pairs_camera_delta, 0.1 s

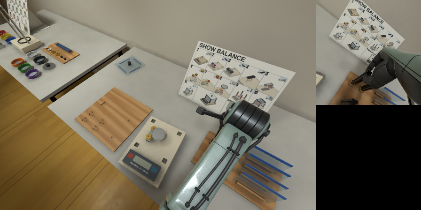R 249 83 570, 2 61 80, 59 -65 48, 0, tips 19 42 148, 22 70 149, 8 54 76, -14 51 67. Base. Camera 661, -3 -61 -79

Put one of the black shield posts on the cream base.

position x=-1 y=-7 z=-7 rotation rx=+0.0 ry=+0.0 rz=+0.0 grip=-1 thumb thumb_x=+1 thumb_y=+7 thumb_z=-2 index index_x=+1 index_y=-6 index_z=-2 middle middle_x=+0 middle_y=+0 middle_z=+1 ring ring_x=+0 ring_y=+0 ring_z=+0 | base forward=+0 left=+0 turn_left=+0.0
